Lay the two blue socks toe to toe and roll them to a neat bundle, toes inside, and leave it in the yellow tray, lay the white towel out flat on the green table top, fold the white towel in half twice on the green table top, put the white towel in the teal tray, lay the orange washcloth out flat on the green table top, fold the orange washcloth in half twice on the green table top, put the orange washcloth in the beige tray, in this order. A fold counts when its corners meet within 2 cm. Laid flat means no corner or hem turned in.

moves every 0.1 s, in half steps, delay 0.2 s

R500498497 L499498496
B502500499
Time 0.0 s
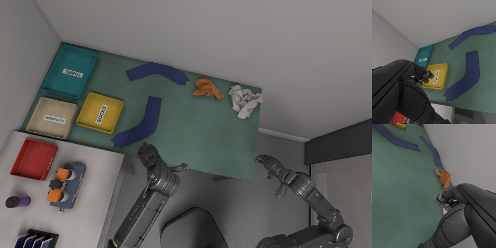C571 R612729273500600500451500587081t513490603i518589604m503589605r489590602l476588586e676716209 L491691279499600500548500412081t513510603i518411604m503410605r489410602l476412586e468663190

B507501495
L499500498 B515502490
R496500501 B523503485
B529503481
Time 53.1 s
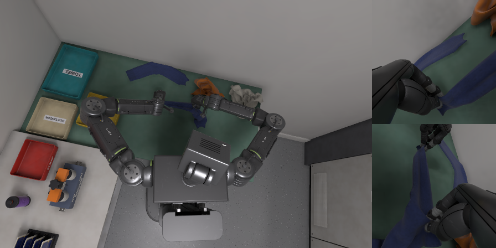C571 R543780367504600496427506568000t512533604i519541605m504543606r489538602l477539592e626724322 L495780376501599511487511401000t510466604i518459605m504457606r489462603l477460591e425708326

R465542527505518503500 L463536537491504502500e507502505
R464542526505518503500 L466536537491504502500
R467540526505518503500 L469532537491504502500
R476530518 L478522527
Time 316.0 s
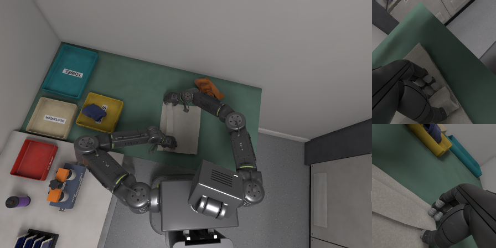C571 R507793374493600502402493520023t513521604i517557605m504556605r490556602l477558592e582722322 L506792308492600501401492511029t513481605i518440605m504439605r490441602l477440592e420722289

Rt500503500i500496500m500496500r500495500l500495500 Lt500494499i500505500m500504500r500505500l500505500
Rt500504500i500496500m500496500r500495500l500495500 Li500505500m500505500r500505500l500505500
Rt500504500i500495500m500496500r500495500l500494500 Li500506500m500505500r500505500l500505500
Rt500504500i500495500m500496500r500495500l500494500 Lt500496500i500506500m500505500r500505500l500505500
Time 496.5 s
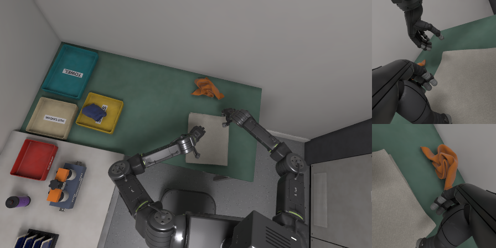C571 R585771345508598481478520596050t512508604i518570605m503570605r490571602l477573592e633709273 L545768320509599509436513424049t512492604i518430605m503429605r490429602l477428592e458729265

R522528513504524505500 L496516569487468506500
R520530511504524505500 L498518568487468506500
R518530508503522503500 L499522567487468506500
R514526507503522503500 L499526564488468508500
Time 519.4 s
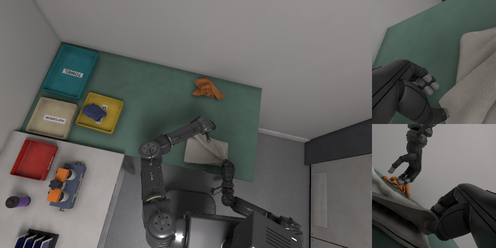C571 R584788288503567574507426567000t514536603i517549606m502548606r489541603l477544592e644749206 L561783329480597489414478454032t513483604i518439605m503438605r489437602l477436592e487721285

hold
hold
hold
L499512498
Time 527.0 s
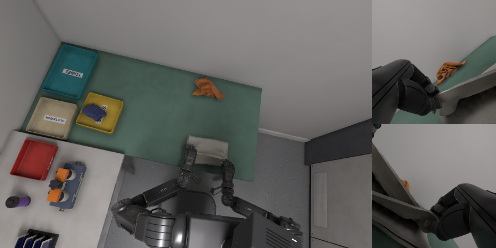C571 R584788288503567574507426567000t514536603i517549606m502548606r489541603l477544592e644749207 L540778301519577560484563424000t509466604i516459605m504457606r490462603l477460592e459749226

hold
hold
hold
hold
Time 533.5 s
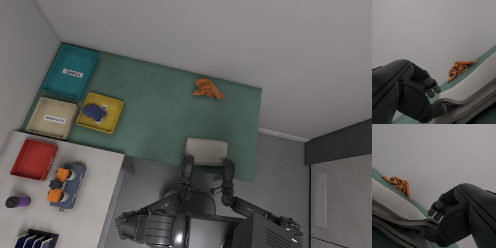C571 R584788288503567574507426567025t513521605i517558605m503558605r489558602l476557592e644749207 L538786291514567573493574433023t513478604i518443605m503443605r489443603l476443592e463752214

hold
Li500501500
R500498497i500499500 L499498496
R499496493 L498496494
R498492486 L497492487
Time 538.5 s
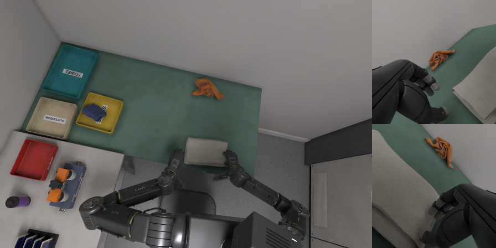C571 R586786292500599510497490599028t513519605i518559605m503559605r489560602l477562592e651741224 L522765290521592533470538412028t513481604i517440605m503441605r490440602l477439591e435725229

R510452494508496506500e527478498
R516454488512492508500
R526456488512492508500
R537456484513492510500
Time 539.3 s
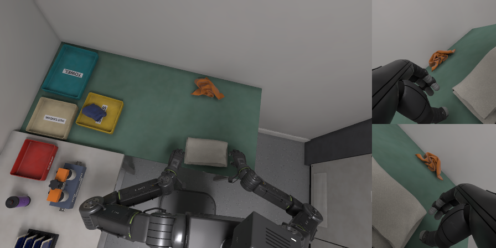C571 R591771290493598519492481598028t513519605i518559605m503559605r489560602l477562592e661733220 L522765290521592533470538412028t513481604i517440605m503441605r490440602l477439591e435725229

R521482490505496503500
hold
hold
hold
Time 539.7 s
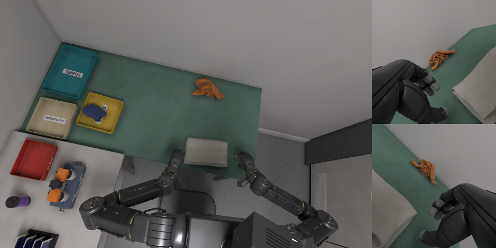C571 R597766288489596524490475596028t513519605i518559605m503559605r489560602l477562592e669724214 L522765290521592533470538412028t513481604i517440605m503441605r490440602l477439591e435725229

hold
B497497499
B490488498
B480476496
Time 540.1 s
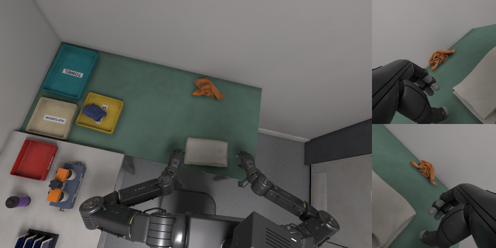C571 R598766288488596524489475596028t513519605i518559605m503559605r489560602l477562592e669724214 L522765290521592533470538412028t513481604i517440605m503441605r490440602l477439591e435725229

B471466494
B467461492
B467461493
B472467494
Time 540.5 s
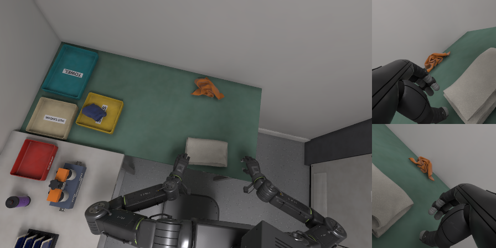C571 R606766279489596524490475596028t513519605i518559605m503559605r489560602l477562592e678723203 L531765282521592532469538413028t513481604i517440605m503441605r490440602l477439591e444725221

B480477496
B491489498
hold
hold
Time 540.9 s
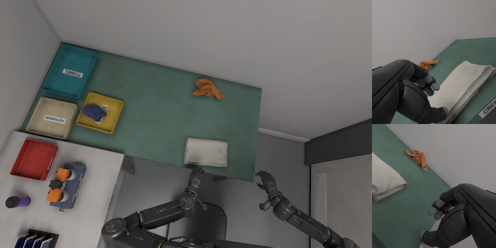C571 R622766262489596525493474596028t513519605i518559605m503559605r489560602l477562592e690724187 L547764267521592532468538413028t513481604i517440605m503441605r490440602l477439591e457725209

hold
hold
hold
hold
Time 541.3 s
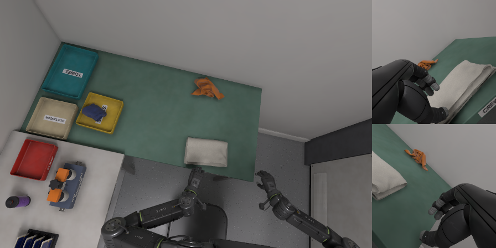C571 R621766264489596524492475596028t513519605i518559605m503559605r489560602l477562592e691724187 L546765268522592532468538413028t513481604i517440605m503441605r490440602l477439591e457725209

hold
hold
hold
hold
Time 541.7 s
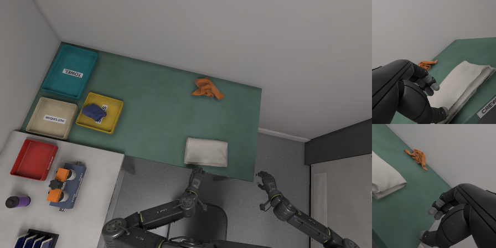C571 R622766263489596525492475596028t513519605i518559605m503559605r489560602l477562592e691724187 L547765267522592532468538413028t513481604i517440605m503441605r490440602l477439591e457725209

R472506516497502500500t500498500i500502500m500502500r500501500l500501500 L484498500504502499500
R442512537493506498500t500493500i500508500m500507500r500507500l500507500 L469496503507504496500
R419518553489508496500t500487500i500513500m500513500r500512500l500513500 L454496505510506497500
R408518558489508496500i500511500r500511500l500509500 L450496506512508495500
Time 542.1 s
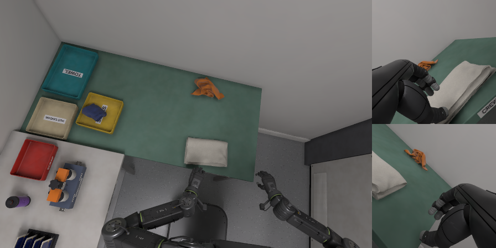C571 R621766263489596524493475597028t513519605i518559605m503560605r489560602l477562592e690725187 L546765267522592532468538414028t513481604i517440605m503441605r490440602l477439591e457724209

R403518559489508496500 L449496505512510495500
R401518556489508496500e393558590 L452496502513510497500
R402516555489508496500 L454496502513508497500
R402514555489508496500e404514603 L456496504512508495500
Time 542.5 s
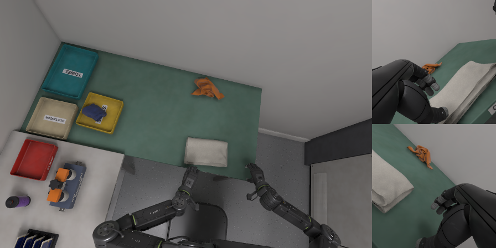C571 R608769273492598519497481598053t512507605i518572605m503572605r489572603l477573592e676738200 L539764269526589537465544417028t513481604i517440605m503441605r490440602l477439591e451714207

R410514551489506496500e442450642 L459496504510508497500
R423514548492508497500e464410655 L463496503509508498500
R435514548493508495500e461406639 L464498502509506498500
R435514550490510495500e439428610 L462498501510506497500
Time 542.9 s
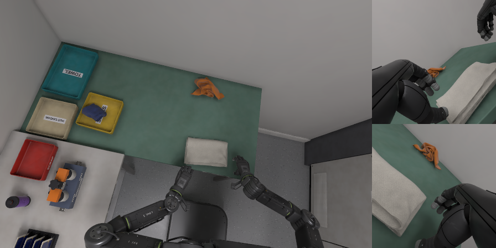C571 R592772281494599512501488599054t512506605i518573605m503573605r489573603l477573592e661742217 L531763270530586541463550422028t513481604i517440605m503441605r490440602l477439591e448704207

R426514555489508496500 L457496502512508495500
R416514559489508496500e394476564 L454494502512508495500
R410516561489508496500 L453494504512508495500
R407516561489508496500 L453496504512508495500
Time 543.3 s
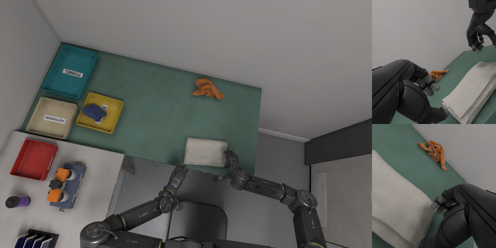C571 R581775290497600507505493600054t512506605i518573605m503573605r489573603l477573592e652730237 L525763271532583545461555426028t513481604i517440605m503441605r490440602l477439591e446695209

R414514556490508498500 L459496504510508497500
R442510537 L473496502
R470504518 L486496499504504499500
R491500505
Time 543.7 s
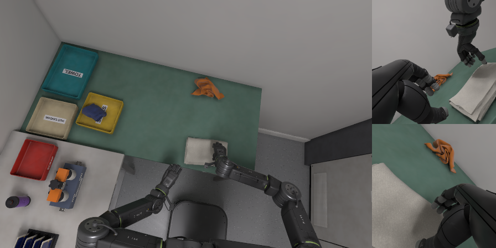C571 R566778300500600501510499600054t512506605i518573605m503573605r489573603l477573592e633728244 L517762272537579549459561432028t513481604i517440605m503441605r490440602l477439591e446687214

hold
hold
hold
R499518498
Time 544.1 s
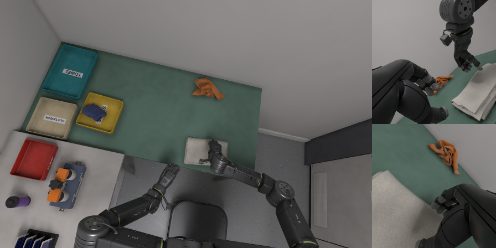C571 R562779302500600500511500599054t512506605i518573605m503573605r489573603l477573592e628727245 L516762272538578549459562433028t513481604i517440605m503441605r490440602l477439591e446685215

R497534500
R498546501503498500500e486510493
R500546500
R502542499
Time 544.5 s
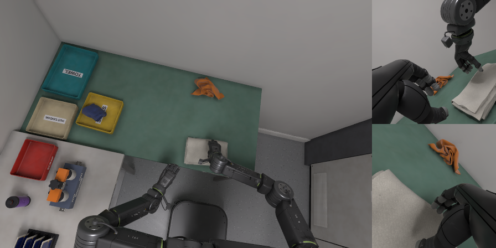C571 R562781303500600500511500599054t512506605i518573605m503573605r489573603l477573592e627728244 L515762272538578549459562433028t513481604i517440605m503441605r490440602l477439591e446685215

R502534499503498500500
R502526499
R503520497
R503514497
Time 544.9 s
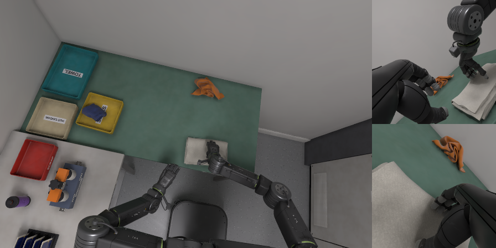C571 R562788303500600501510499600054t512506605i518573605m503573605r489573603l477573592e625730243 L515762272538578549459562433028t513481604i517440605m503441605r490440602l477439591e446685215

R503510497
R502506499
hold
hold
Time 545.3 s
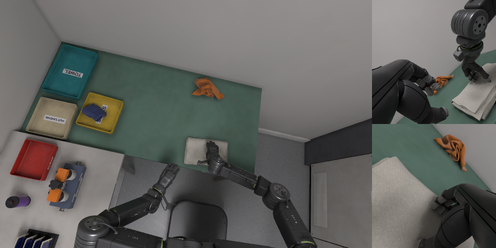C571 R562791303500600501509499600054t513506605i518573605m503573605r489573603l477573592e625731242 L515762272538578549459562433028t513481604i517440605m503441605r490440602l477439591e446685215

hold
R502500496500492500500
R502500496500484500500t500499500m500501500
R503500495500478500500
R503500495500474500500i500501501
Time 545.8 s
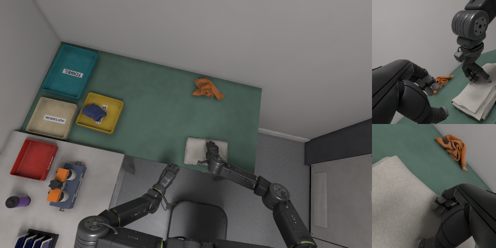C571 R562792303500600501508499600054t513506605i518573605m503573605r489573603l477573592e625731242 L515762272538578549459562433028t513481604i517440605m503441605r490440602l477439591e446685215

R503498495500474500500
R502498496500474500500
R503500497500474500500
R502500496500472500500t499501500i500502500r500499500l500501500
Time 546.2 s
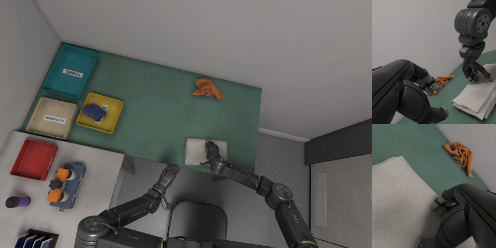C571 R562792303500600501496499600055t513506605i517574606m503573605r489573603l477573592e628730242 L516762272538578549459562433028t513481604i517440605m503441605r490440602l477439591e446685215

R502500496500472500500t499507500i500499500m500498500r500497500l500498500e519488507
R505500496501474502500t500512500i500497500m500497500
R505498496501474502500t500514499i500494500m500496500r500497500
R503500497500476500500t500509499m500496500r500496500l500498500
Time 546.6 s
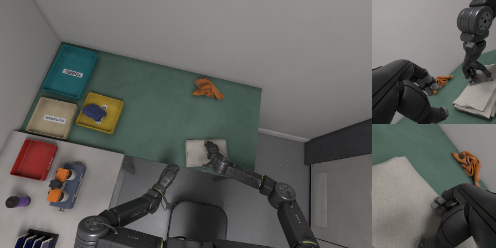C571 R562792302500600501481499598054t513507605i517574606m503573605r489572603l477573592e631729243 L515762272538578549459562433028t513481604i517440605m503441605r490440602l477439591e446685215

R503500497500482500500i500495499m500495500r500494500l500495500
Rt499501500m500495500r500494500l500494500
Rt499500500r500495500l500495500
Ri501498500m500497500r500496500l500496500
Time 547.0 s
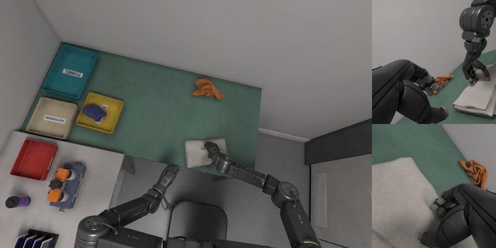C571 R562792302500600502468498595038t514519604i517569606m503568605r489567603l477569592e634728244 L516762272538578549459562433028t513481604i517440605m503441605r490440602l477439591e446685215

Rm500497500r500497500l500497500
Rt499499500
Ri500499500r500498500l500498500
Rt497487500i500506500m500507500r500507500l501503500
hold
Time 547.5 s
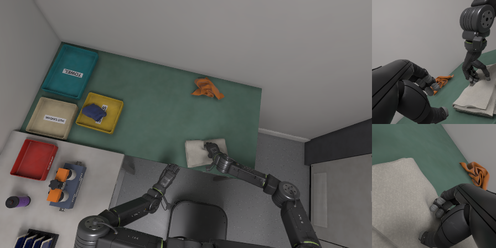C571 R562792302500600502466498594035t514518604i518566605m503564605r489561603l477562592e635728244 L515762272538578549459562433028t513481604i517440605m503441605r490440602l477439591e446685215

Rt498490500i500505500m500507500l501504500
Rm500505500r500507500l500503500
Rr500506500
Rl500502500
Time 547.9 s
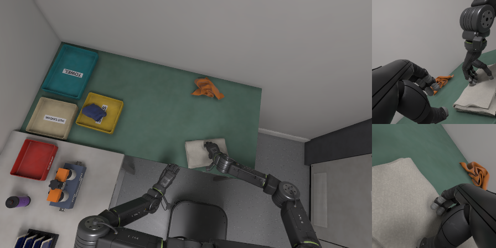C571 R562792302500600502466498594050t512508604i518571605m503570605r489568603l478566592e635728244 L515762272538578549459562433028t513481604i517440605m503441605r490440602l477439591e446685215

Rl500502500
hold
Rl500502500
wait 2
R502498496500492500500l500501500
R502500496500482500500
R502500496500476500500l499501500
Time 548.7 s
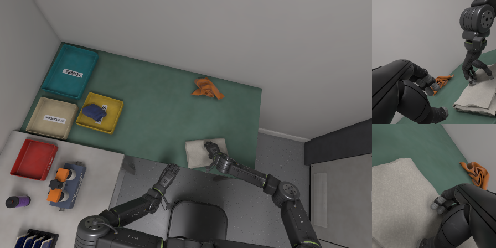C571 R562792302500600502466498594052t512508604i518571605m503572605r489573603l478570592e635728244 L515762272538578549459562433028t513481604i517440605m503441605r490440602l477439591e446685215

R503500495498474501500l499501500
R503500495500472500500
R502500493500472500500l500501500
R502500493500472500500l500501500
